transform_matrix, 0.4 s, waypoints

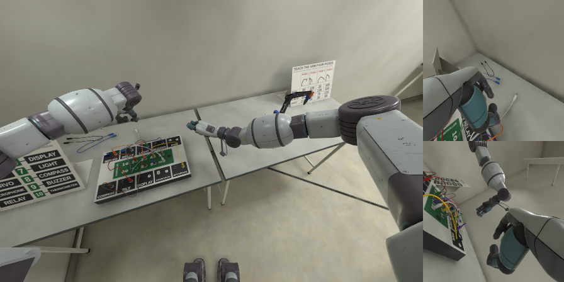R 698 103 153, 57 59 -57, -2 71 70, 6, tips 24 39 133, 26 77 135, 9 54 93. L 745 476 170, 18 -3 -98, 0 -100 3, 6, tips 24 -39 133, 26 -77 135, 9 -55 93. Base. Head 0 51. Camera 134 0 740, 63 0 -78, 0 -100 0
right matrix: -0.820 -0.021 0.572 0.698 0.391 0.710 0.585 0.103 -0.419 0.704 -0.574 0.153; gripper: 0.006; thumb: 0.024 0.039 0.133; index: 0.026 0.077 0.135; middle: 0.009 0.054 0.093
left matrix: 0.983 0.001 0.184 0.745 0.007 -1.000 -0.030 0.476 0.183 0.030 -0.983 0.170; gripper: 0.006; thumb: 0.024 -0.039 0.133; index: 0.026 -0.077 0.135; middle: 0.009 -0.055 0.093
base: 0.000 0.000 0.000
head: 0.000 0.888

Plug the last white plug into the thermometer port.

right matrix: -0.820 -0.021 0.572 0.698 0.391 0.710 0.586 0.103 -0.419 0.704 -0.574 0.153; middle: 0.009 0.054 0.092
left matrix: 0.896 0.312 0.315 0.783 0.300 -0.950 0.087 0.517 0.327 0.016 -0.945 0.149; middle: 0.009 -0.055 0.092
head: -0.001 0.885
